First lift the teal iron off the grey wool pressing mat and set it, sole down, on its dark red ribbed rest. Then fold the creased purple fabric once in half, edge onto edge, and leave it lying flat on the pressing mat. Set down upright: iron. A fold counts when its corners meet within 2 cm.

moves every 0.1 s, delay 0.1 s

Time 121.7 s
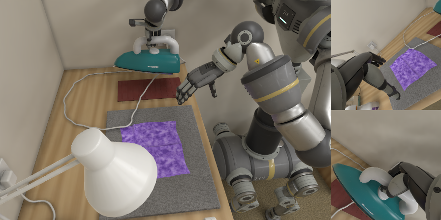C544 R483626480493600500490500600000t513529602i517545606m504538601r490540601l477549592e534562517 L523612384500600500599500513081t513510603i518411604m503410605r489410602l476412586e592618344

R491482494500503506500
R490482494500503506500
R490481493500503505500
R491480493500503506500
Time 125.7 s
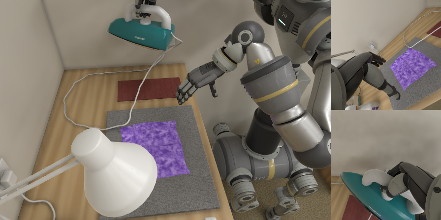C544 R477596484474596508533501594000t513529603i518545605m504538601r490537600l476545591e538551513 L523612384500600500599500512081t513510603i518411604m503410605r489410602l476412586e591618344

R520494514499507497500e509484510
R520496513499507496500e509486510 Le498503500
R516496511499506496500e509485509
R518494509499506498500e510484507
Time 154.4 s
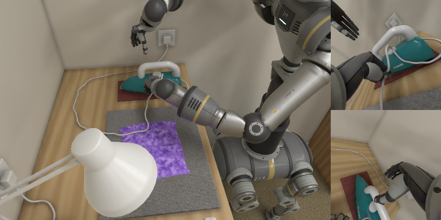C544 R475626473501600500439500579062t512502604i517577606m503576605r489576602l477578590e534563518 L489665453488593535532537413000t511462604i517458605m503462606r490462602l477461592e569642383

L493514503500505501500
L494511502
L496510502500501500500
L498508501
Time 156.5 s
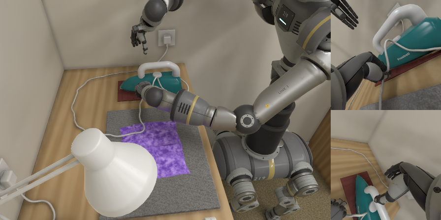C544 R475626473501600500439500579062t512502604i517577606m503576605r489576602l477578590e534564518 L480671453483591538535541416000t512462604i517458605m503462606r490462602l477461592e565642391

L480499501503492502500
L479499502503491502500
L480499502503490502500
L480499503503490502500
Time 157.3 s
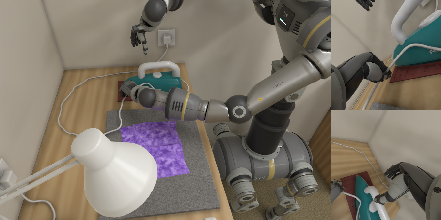C544 R475626473501600500439500579062t512502604i517577606m503576605r489576602l477578590e534564518 L460670455466586539554552433000t512462604i517458605m503462605r490462602l477461592e560639402

L483502504502492502500
L485502504502493502500
L487502504502493502500
L489502503502494501500
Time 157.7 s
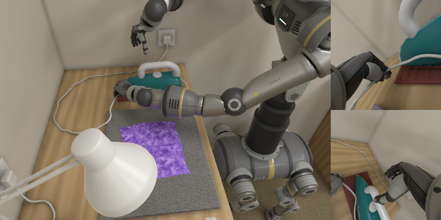C544 R475626473501600500439500579062t512502604i517577606m503576605r489576602l477578590e534563518 L453671457460583538559555441000t512462604i517458605m503462605r490462602l477460592e558637408

L491502502502495501500
L495501502
hold
hold
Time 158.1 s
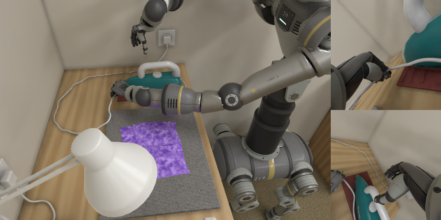C544 R475626473501600500439500579062t512502604i517577606m503576605r489576602l477578590e534564518 L450672458457582537562557446000t512462604i517458605m503462605r490462602l477460592e557636411

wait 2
Lt502489496i500506498m500501499r499497500l499497500
Lt501505499i501492501m500491501r499488501l497487502
Lt501520501i501478501m499474501r499476501l498476501
Lt501524501i500474500m499469502r500475501l501473499
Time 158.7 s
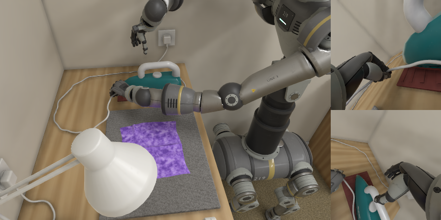C544 R475626473501600500439500579062t512502604i517577606m503576605r489576602l477578590e534564518 L450671458456582537562557446000t512464604i518457606m503460605r489458603l475456593e557636411

Lt500526499i499480498m501480499r501484499
L500501500t500519498m501491498r501492499l502491498
Lt500513497r501495499l501496499
hold
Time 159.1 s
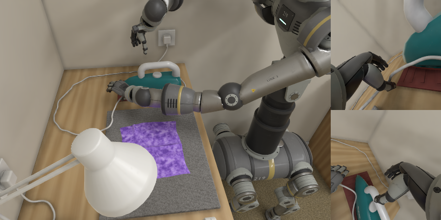C544 R475626473501600500439501579062t512502604i517577606m503576605r489576602l477578590e534564518 L450672457456582537562557446049t513493604i517431606m503432606r489434603l476430592e557636411

hold
Lt500499500
Lt500496501
Lt500494501
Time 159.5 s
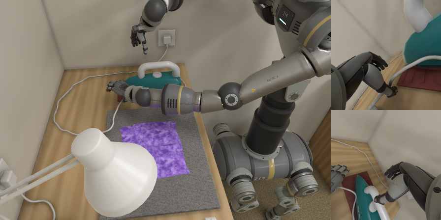C544 R475626473501600500439501579062t512502604i517577606m503576605r489576602l477578590e534564518 L450672458457582537562557446056t513499603i517430605m503431605r490430602l477428591e557636411

Lt500495501
Lt500496501
L501496499t500497501
L503490498t500497500
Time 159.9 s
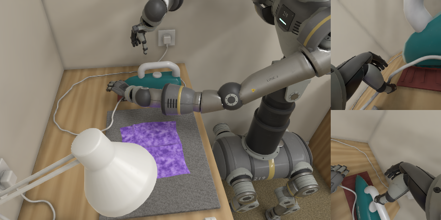C544 R475626473501600500439501579062t512502604i517577606m503576605r489576602l477578590e533564518 L450671457457582537562557446050t513493604i517430605m503431605r490430602l477428591e557636411

L504485496t500497500
L506481494
L508479493e505502477
L509479491
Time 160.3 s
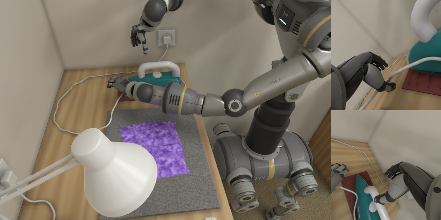C544 R475626473501600500439501579062t512502604i517577606m503576605r489576602l477578590e534563518 L453663455457582537562557446048t513491604i517430605m503431605r490430602l477428591e559638403

L510478490499498498500
L511479489498495495500
L511479486497493494500
L512482483496491493500t500499501
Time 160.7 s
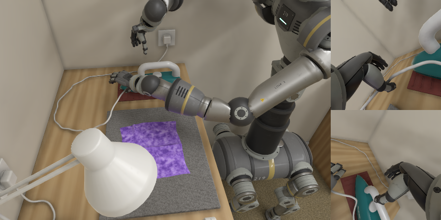C544 R475626473501600500439501579062t512502604i517577606m503576605r489576602l477578590e534563518 L458654450459585532568552449048t513491604i517430605m503430605r490430602l477428591e562638393

L512484481496491493500
L511486479497491493500
L511488476497491493500
L511491474496491493500
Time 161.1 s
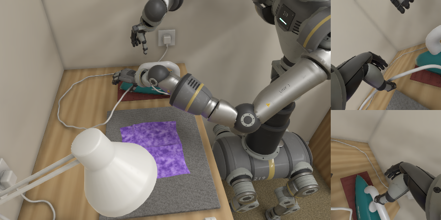C544 R475626473501600500439501579062t512502604i517577606m503576605r489576602l477578590e534563518 L463649442464590523579543456047t513490605i517430605m503430605r490430602l477428591e564639388

L511493473496492494500
L510495472496493494500t499500499
L508496472497493494500
L507498473497493495500
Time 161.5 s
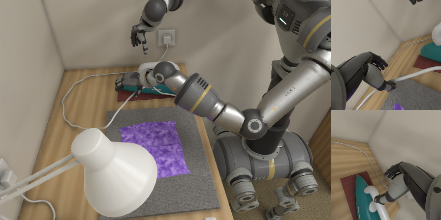C544 R475626473501600500439501579062t512502604i517577606m503576605r489576602l477578590e534563518 L468646428471595513588532465048t513491604i517430605m503430605r490430602l477428591e567638380

L506499474497494495500
L505500478498496496500t499500500
L503500484499497498500
Lt500501500
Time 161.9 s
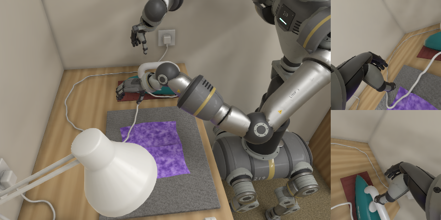C544 R475626473501600500439501579062t512502604i517577606m503576605r489576602l477578590e534563518 L470646419475596508592526470048t512491604i517430605m503430605r490430602l477428591e569637376

hold
hold
hold
hold
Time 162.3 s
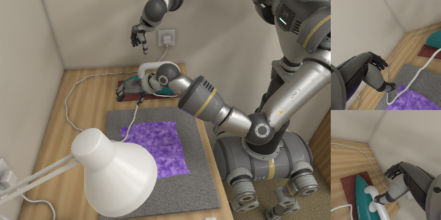C544 R475626473501600500439501579062t512502604i517577606m503576605r489576602l477578590e534563518 L470646418475597508592526471048t512491604i517430605m503430605r490430602l477428591e569637375

L500500500
hold
Rt500502500m500499500r500499500l500495501 Lt500498500i500501500m500501500r500501500l500502500
Rt500505500i500497500m500495500r500496500l500492501 L502500495500499499500t500496500i500504500m500504500r500504500l500505500
Rt500506500i500493500m500492500r500492500l500492501 L505500489500498498500t501495500i500502500m500501500
R502499497500498500500t500506500i500491500m500495500r500495500l500495500 L508499485500497498500t500499500r500501500l500501500
R505499493500496500500t500505500i500496500m500495500r500495500 L509499483500497498500t500499500i500501500m501500500r500501500l500501500
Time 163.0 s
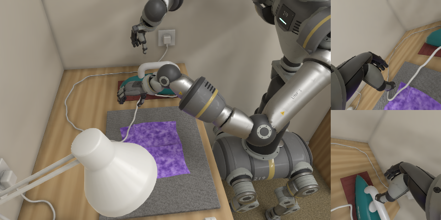C544 R475626473501600500438501579049t512508604i517570606m503570605r489570602l477569592e534563518 L472646414477597507593524473042t513487604i517433605m503432605r490433602l477432591e571637373

R506499491500494500500t500505500i500496500m500496500r500496500 L511500480499496498500t500494500i500504500m500503500
R507499489500492500500t500503500i500498500m500499500 L513500479499496498500t500499500i500502500m500502500
R508499487500491500500t501512499i500493499m500497499 L514500477500496497500l500499500
R509499485500491500500t500501500i500498500m500499500 L515500475500495497500l500499500
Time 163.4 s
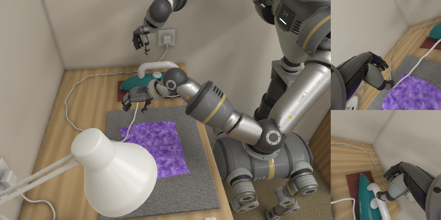C544 R478626469501600500431501572041t512512604i517566606m504567605r489566602l477568591e534563518 L477646406479598505595521478038t513485604i517435605m503434605r490434602l477433591e575637369

R510499483500490500500 L516502475500494497500
R510499482500489500500 L517502475500494496500
R511501480500488500500 L519504475500494496500
R512503478500488500500 L520504475499494496500
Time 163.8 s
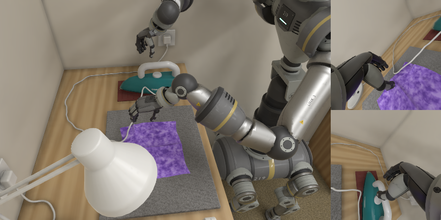C544 R482625461501600501420500561039t512513604i517565606m504566605r489566602l477568591e534562517 L485646395484599504598516486039t512487604i517435605m503434605r490434602l477432591e581637362

R512504477499488500500e500498492 L521506475499494496500
R511505476499487500500 L520507476500494496500
R512505474500486500500 L520508478500494496500
R513507473500486500500 L520510479500493496500
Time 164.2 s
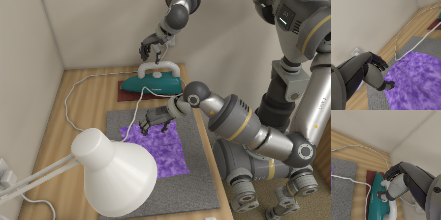C544 R488628449501600500409501541039t512513604i517565606m504566605r489566602l477568591e534562512 L495650384490599502599510497039t512487604i517435605m503434605r490434602l477432591e592636354

R512509474500486501500 L519511479500493496500
R513512475500486500500 L518512480499494496500
R513513476499486500500e499504489 L516513482499494497500
R512514476499486500500 L515513484500493497500
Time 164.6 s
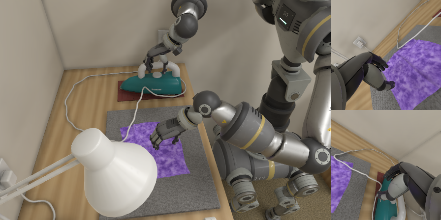C544 R494632438500600500402500521039t512513604i517565606m504566605r489566602l477568591e533564508 L503655375495600501600505507039t512487604i517435605m503434605r490434602l477432591e600636350

R511516477500486500500 L514513487500494496500
R509520478500486500500 L512514489499495496500
R507521481500486500500 L510514490499496497500
R508523484500486500500 L509514492
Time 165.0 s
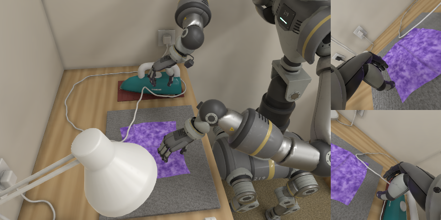C544 R498639430500600500400500503039t512513604i517565606m504566605r489566602l477568591e533567504 L508660370500600500599500514039t512487604i517435605m503434605r490434602l477432591e605636349

R508524486499487500500e498512493 L507514495500499500500
R507525487499489500500 L505514496
R505526488500493500500 L504512497
R504527490500497500500 L503511498
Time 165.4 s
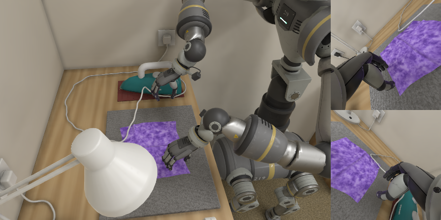C544 R502652423500600500401500484039t512513604i517565606m504566605r489566602l477568591e531575499 L511667368500600500599500515039t512487604i517435605m503434605r490434602l477432591e610637348

R503526493e497528495 L501510499
R502526495 L500508500
R500526497 L500505500
R501524497
